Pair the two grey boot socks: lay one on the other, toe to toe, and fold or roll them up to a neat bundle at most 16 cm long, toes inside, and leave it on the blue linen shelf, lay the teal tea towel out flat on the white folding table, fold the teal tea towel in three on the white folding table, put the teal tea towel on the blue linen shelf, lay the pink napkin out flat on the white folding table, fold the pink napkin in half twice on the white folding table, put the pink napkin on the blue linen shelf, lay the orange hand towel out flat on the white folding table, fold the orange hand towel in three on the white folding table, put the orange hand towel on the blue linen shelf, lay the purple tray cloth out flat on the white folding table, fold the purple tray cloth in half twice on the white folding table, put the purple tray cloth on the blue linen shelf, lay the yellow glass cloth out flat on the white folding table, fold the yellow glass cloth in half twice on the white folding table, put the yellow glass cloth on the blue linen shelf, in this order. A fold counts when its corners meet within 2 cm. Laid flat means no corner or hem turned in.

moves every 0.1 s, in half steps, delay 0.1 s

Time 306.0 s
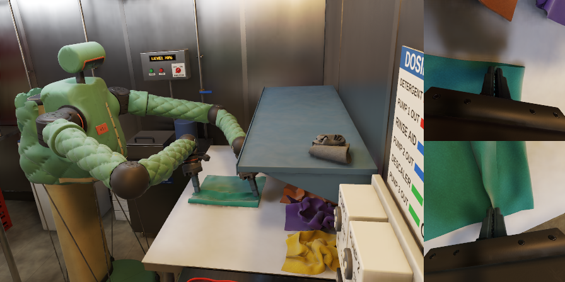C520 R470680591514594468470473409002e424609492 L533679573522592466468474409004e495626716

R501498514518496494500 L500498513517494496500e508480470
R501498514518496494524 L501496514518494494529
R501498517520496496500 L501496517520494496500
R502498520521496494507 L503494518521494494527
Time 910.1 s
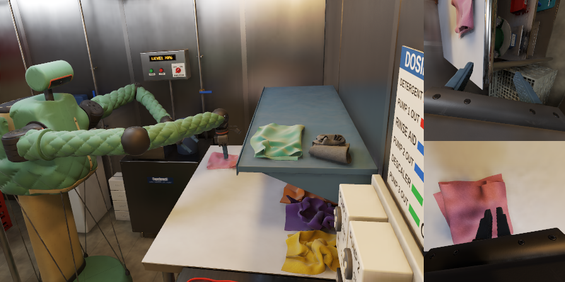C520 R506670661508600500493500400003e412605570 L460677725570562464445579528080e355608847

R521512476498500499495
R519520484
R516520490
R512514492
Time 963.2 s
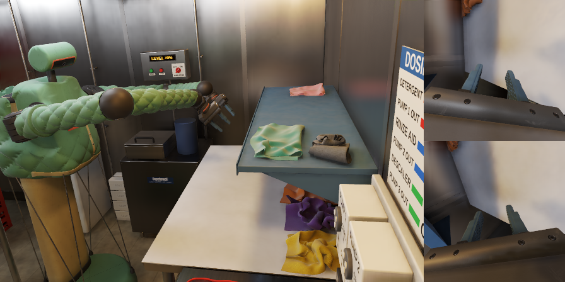C520 R508629659567574505426567504046e406562549 L516630695559571462436570531046e414610820

R496532499e507546511 L496530499e506542492
R497538497e507552511 L496536499e506546492
R497540497e508556509 L497540497e506550492
R498536499e508550509 L498536499e508546491
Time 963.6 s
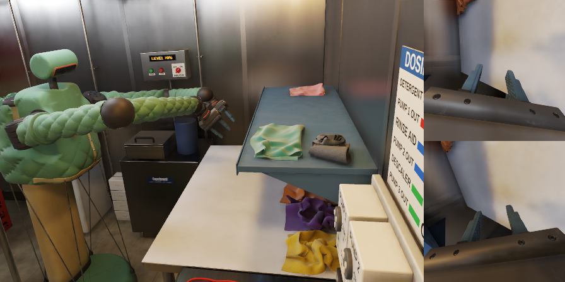C520 R507638659567574505426567504046e406570549 L516638695559571462436570531046e414618820

R497530500e507546511 L498530499e506540492
R496530499e507548511 L496530499e506542492
R496528499e505548510 L496528499e508544491
R497520497e505540510 L497520497e508538491
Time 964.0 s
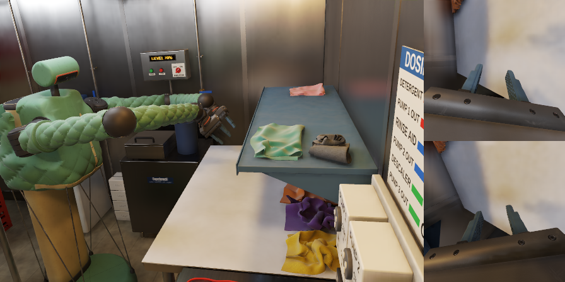C520 R507645659567574505426567504046e406579549 L516646695559571462436570531046e414626820

R497514497 L498512499
hold
L496498499
hold
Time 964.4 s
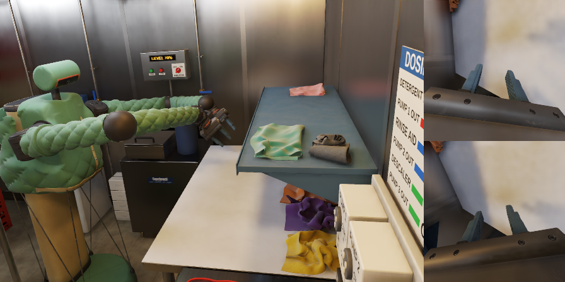C520 R507648659567574505426567504046e405583549 L516648695559571462436570531046e415630820

hold
hold
R499500492500500500503 L501500490500500500503
R500500484500500500494 L503500481501500498494
R503504469498500499500 L508502470
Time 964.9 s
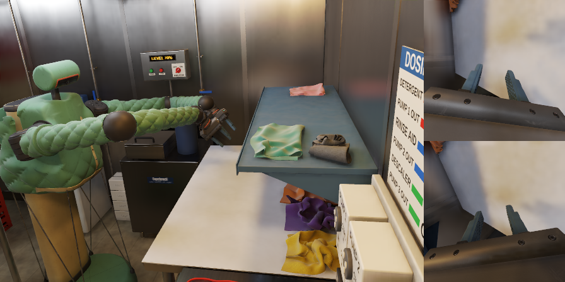C520 R507648658567574505426567504049e405583549 L516649695559571462436570531046e415631819

R506508453498500499485 L511504459501500498485
R509512440498498499500 L514506449501500498500
R512514431496498499493 L516506438501500498493
R517514425 L517508431503500497500
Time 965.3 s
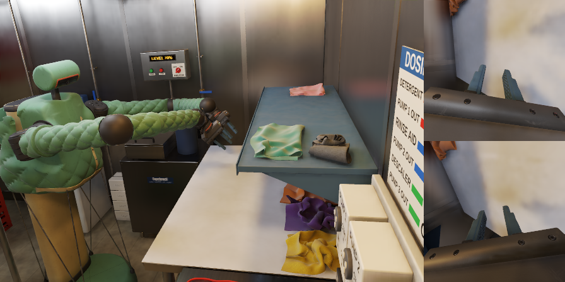C520 R509651649568573505427568503034e403585543 L519650686560571463437570532034e421633813

R521514420496500499493 L520512427503502497493
R522514416e483518470 L522516422
R523514412497498497495 L525516416501500496494e552526421
R523512414497498497500 L525514416
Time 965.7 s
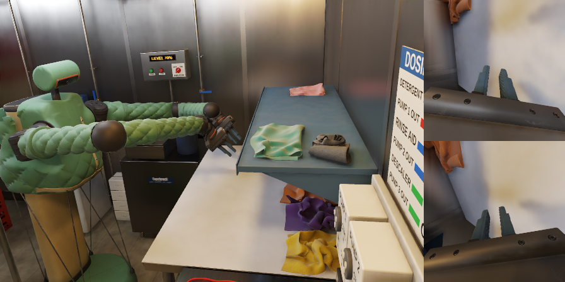C520 R514654632568573503427568501020e398587534 L524654671560571463438571534020e431638800

R523512414497500497496 L525512419503500497496
R523514420 L525514421
R525512427498500499500 L527510426500500497500
R526510433 L527510428
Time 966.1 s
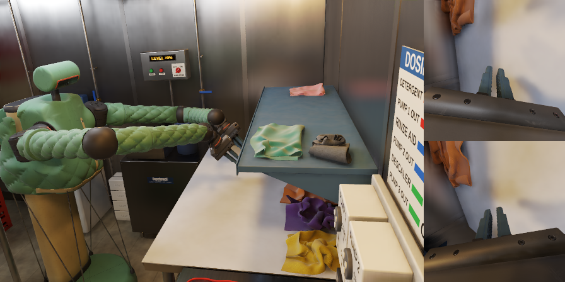C520 R520658614569572502428569499011e393590526 L530658653562570464439571535010e440641784

R524512441498500499497e500520494 L526512433
R528514440 L528514430
R533514436 L534514426500500497497
R539516433501500498500 L538514422
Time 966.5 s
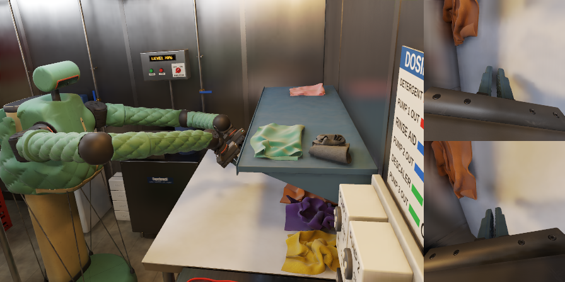C520 R527661600570572501428570498006e391593522 L537661638562570464439572534010e446644769

R543516434 L539516420
R545516435500500497500e515530513 L539514420
R545518435500500497494 L539514420498500499495
R546518437500500497500 L538512425
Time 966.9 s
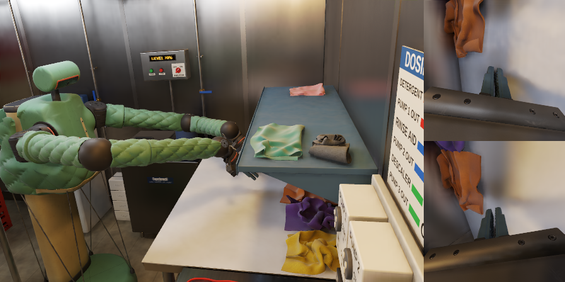C520 R537666586570571502429570498006e391597521 L546665621563569464440572535005e452645751

R545516441500500497500 L534514429e514500404
R540512447 L532512438
R533512452 L532512444
R527508460500500497500 L528510455
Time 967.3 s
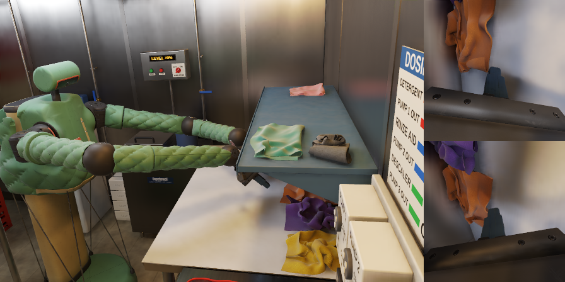C520 R547670573571570502430571498000e393602523 L555669605563569464440572534000e454645733

R523506470 L523506464
R517502480 L515502476
R509498489 L507500485
R504496495 L502498494
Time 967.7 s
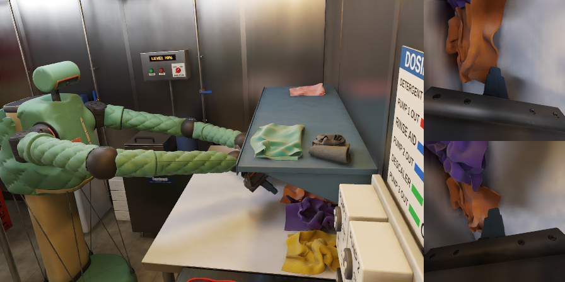C520 R553672566572570502430572498000e394606525 L561672597563569464440572534000e455645722

L500496500
L499496502
L497496500498500499500
R496496502
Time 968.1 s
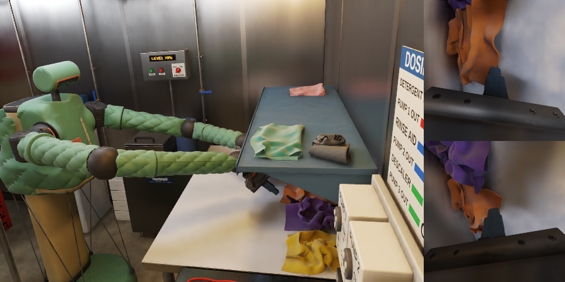C520 R554672565572570502430572498000e395606525 L561672596563569463440573534000e455645721

L499498502
R503498503 L506500500
R512502502 L512502495
R520506501 L522506490501502498500
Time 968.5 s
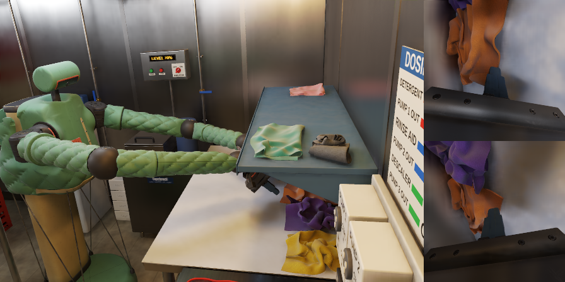C520 R555673565572570502430572498000e395607525 L562672595563568463441573534000e455645720

R523510501 L529510488
R521512503498498499500 L530510486
R518510500 L528508489498500499500
R513504500 L520504488
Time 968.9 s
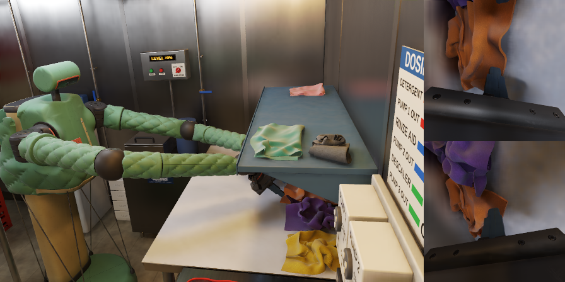C520 R560676565572570502431572497000e398610530 L569675592563568463441573535000e455644714

R507504504 L516502493
R504504501 L511502493
R504506501 L510504495
R504504501 L508504497
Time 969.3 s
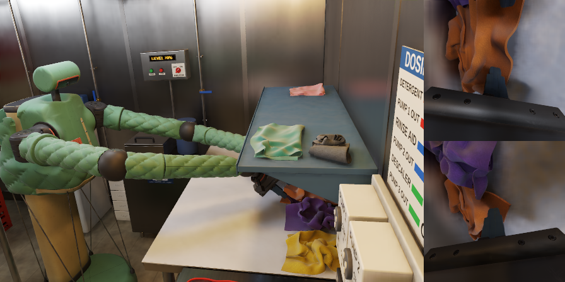C520 R563677565572569502431572497000e400612533 L573677590563568462442574534000e455644708

L504500498
L501498498
R497494503
hold
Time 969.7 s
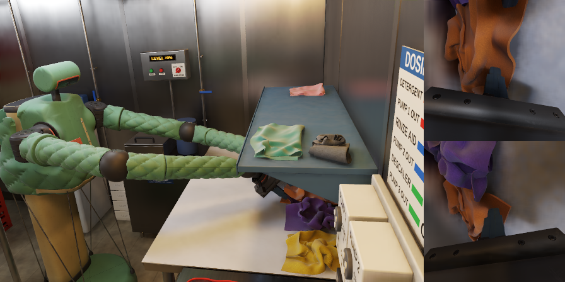C520 R563678565572569502431572497000e401613534 L575678590563568463442574534000e454644706

L496496502
R496496502
R496498502
R496500502
R496500502
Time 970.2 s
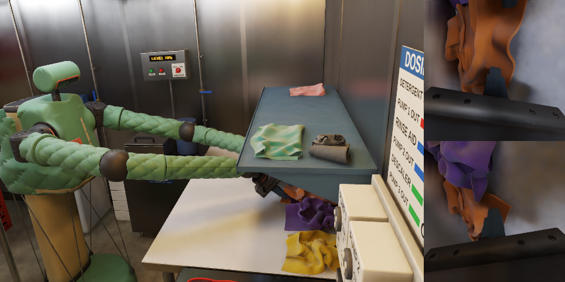C520 R563679565572569502431572497000e401613534 L574678590563568463442574534000e454644706

R496500502
R496500502
R496500502
R497500503
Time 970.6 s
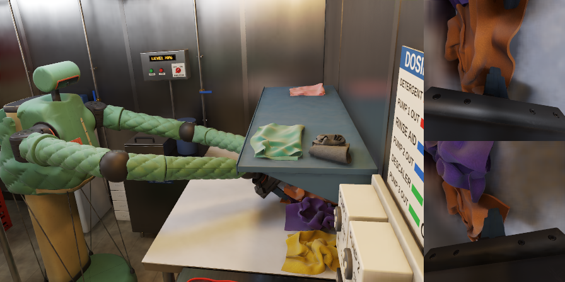C520 R563679565572569502431572497000e401614534 L574678590563568463442574534000e454644706

hold
R496500502
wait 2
L499496507
L501496511
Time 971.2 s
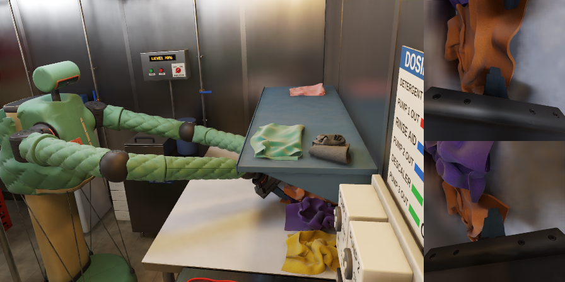C520 R563680565572569502431572497000e401614534 L574678590563568463442574534000e454644706

L505496522
L507496529502498501500
L509498536
L507498538499498502500e500498497
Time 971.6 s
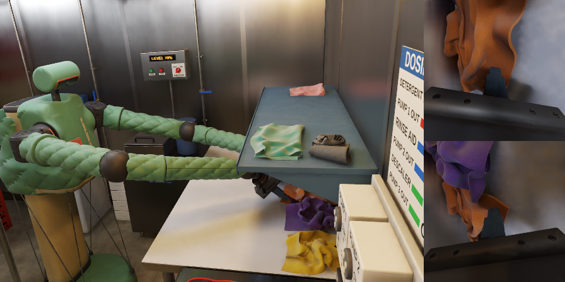C520 R563680565572569502431572497000e401614534 L576678594563568463441573534000e455644708

L509500542
L511496543500498500500
L511498543
L512496542500498500500
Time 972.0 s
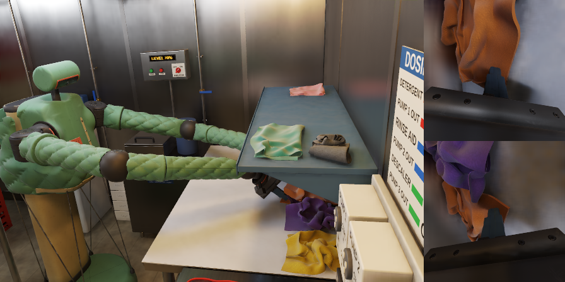C520 R563680565572569502431572497000e401614534 L578678603563568464440573533000e455644715

L512498544500496500500
L514498549
L511496546500498500500
L509494545500498500500
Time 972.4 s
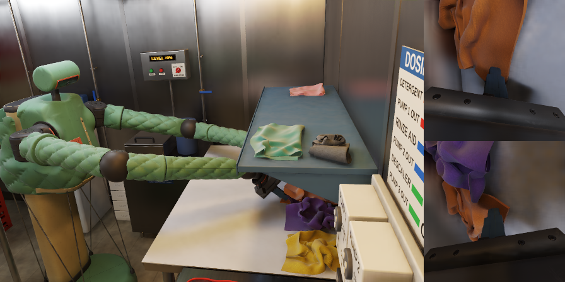C520 R563680565572569502431572497000e401614534 L581678612564568465440573532000e455644721

L509496542500498500500
L509498536500498500500
L504498527
L499494517
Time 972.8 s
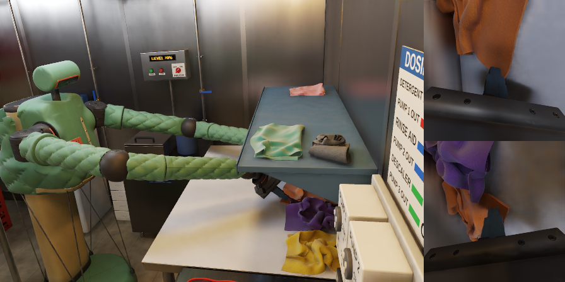C520 R563680565572569502431572497000e401614534 L584679621565568466439573531000e455645726

L489486507
L480478502
L474470499
L473466498e502490494
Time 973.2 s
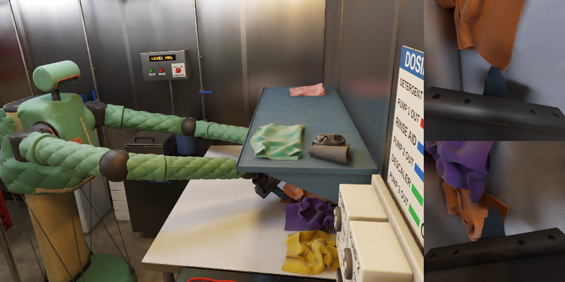C520 R564680565572569502431572497000e401614534 L582677623565568466439573531000e455645730

L477470496
L483478499
L490488499
hold
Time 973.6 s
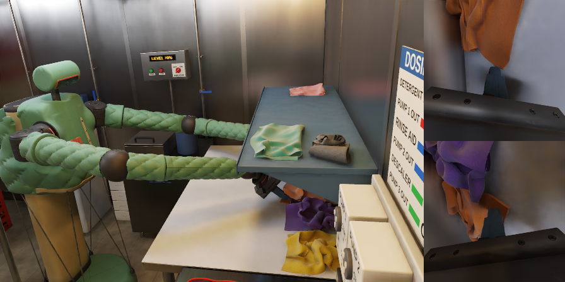C520 R563680565572569502431572497000e401614534 L578671623565568466439573531000e455643734

hold
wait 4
L499496502
hold
L497496500
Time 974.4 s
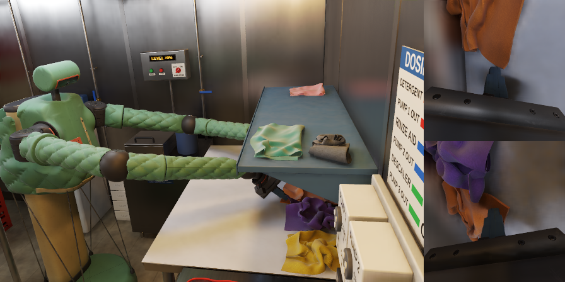C520 R563680565572569502431572497000e401614534 L578671623565568466439573531000e455643734

hold
hold
L497498495
L498502490
L500506482501502498500
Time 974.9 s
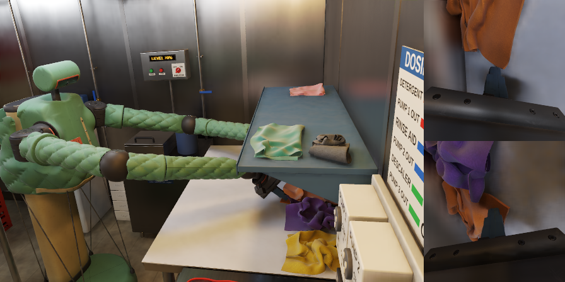C520 R563680565572569502431572497000e401614534 L578671623565568466439573531000e455643734

L502510476
L504512474500502500500
L502512476500502500500
L503510481
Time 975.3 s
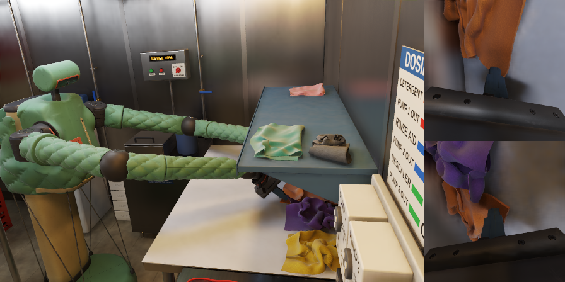C520 R563680565572569502431572497000e401614534 L579674618564568466440573532000e455643729

L502508486501502498500
L504508495
L506508505
L508508515
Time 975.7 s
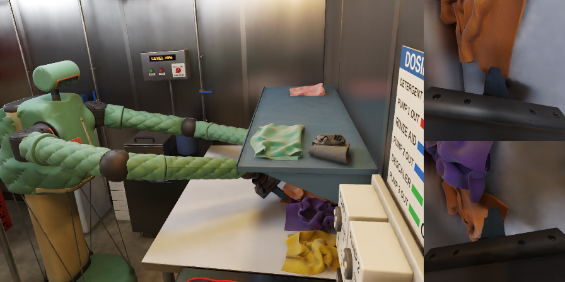C520 R563680565572569502431572497000e401614534 L581677616564568465440573533000e455644725

L507506519
L506504518
L505502512
hold
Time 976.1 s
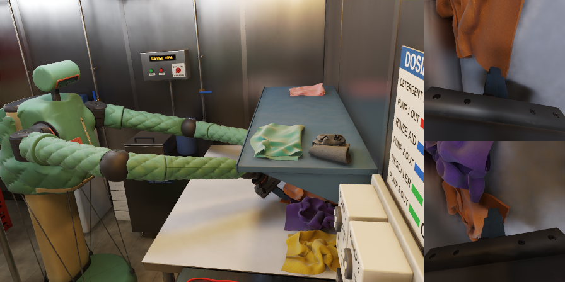C520 R563680565572569502431572497000e401614534 L583679619564568465440573533000e455645726

hold
hold
L496496502
L496498502
L497500500
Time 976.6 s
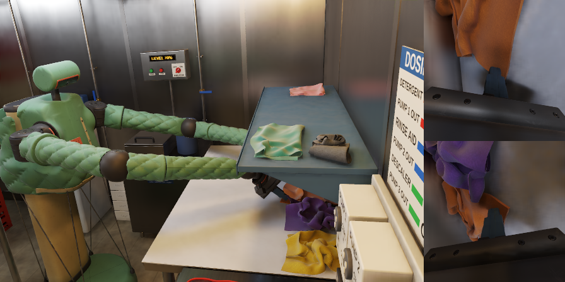C520 R563680565572569502431572497000e401614534 L583679620564568465440573533000e455645726

L498502499
L497502500
L497502500
R496500502 L497502500
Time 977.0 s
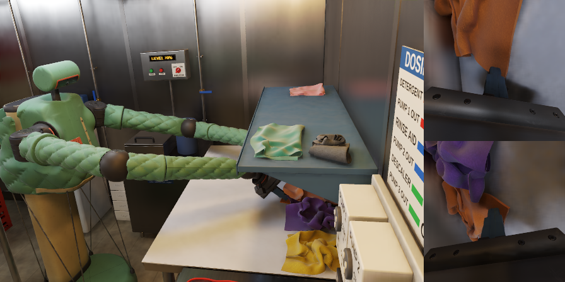C520 R563680565572569502431572497000e401614534 L583680620565568465441573533000e455645726

R495500503 L494500500
R492502503 L492502503
R489500504 L489502504
R485500505 L486500507
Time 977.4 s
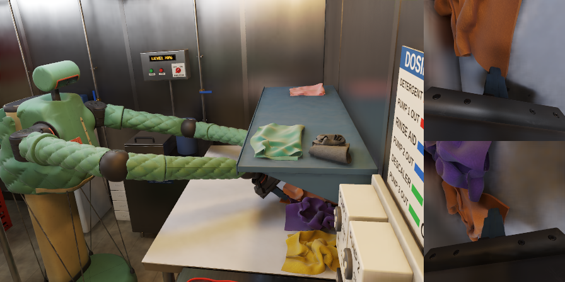C520 R563680565572569502431572497000e401614534 L582680620565568465441573533000e454646727

R482500509 L482500506
R479500509 L479502509
R477502509 L477500509
R474500509 L474500512
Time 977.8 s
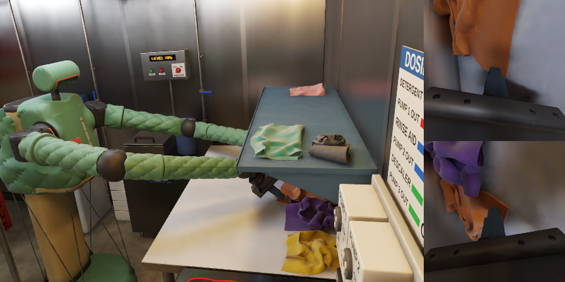C520 R560680567572569502431572497000e400612532 L579680622565568465441574533000e454647731

R471500512 L471500512
R470502514 L469500515
R468502512 L466502515
R466502515 L463502516
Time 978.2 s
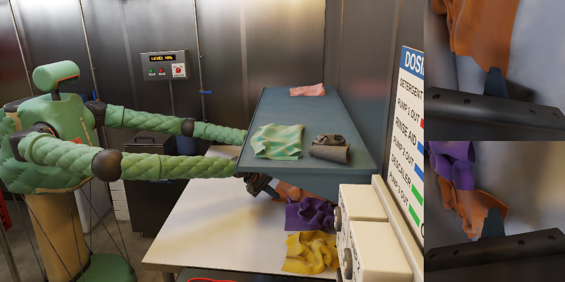C520 R554680569572569502431572497000e397610528 L573680625565568465441574533000e453648738

R463502516 L463502519
R462502517 L462502517
R460502516 L460502519
R458502519 L456502521
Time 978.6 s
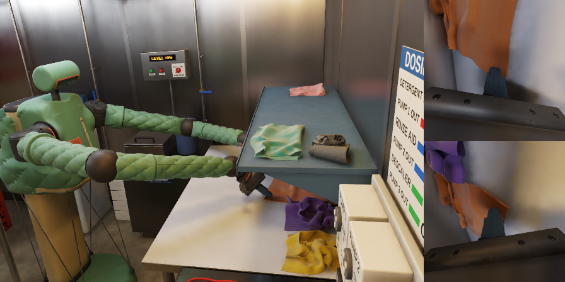C520 R547680573572569502431572497000e394609524 L566680628565568465441574533000e451650746

R458502519 L455502522
R456502521 L453502521
R453502521 L452502522
R452502519 L449502522
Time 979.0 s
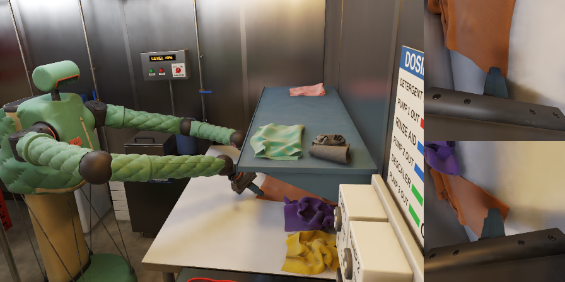C520 R539680577572569502431572497000e390608519 L556680633565568465441574533000e448652755

R451504521 L448502524
R451502524 L448502524
R452502522 L448502524
R449504522 L445504524
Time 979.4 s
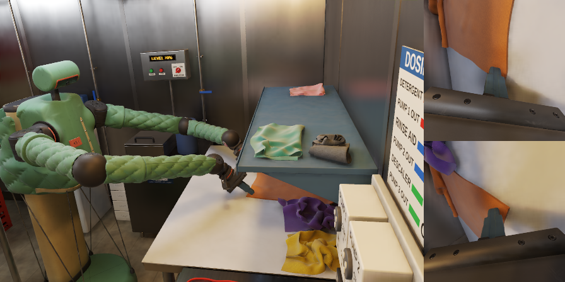C520 R529680582572569502431572497000e386608514 L546680638565568465441574533000e445654764

R449504522 L445504524
R449502522 L445502524
R449504522 L445502524
R449504522 L447504526
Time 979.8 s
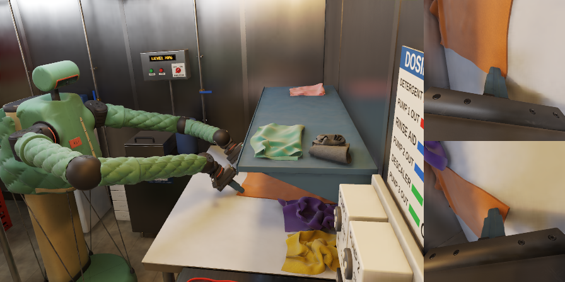C520 R519680587572569502431572497000e382608511 L535680643565568465441574533000e441655773

R448504524 L447502526
R448504524 L444502526
R449502522 L445504524
R451502521 L448502524
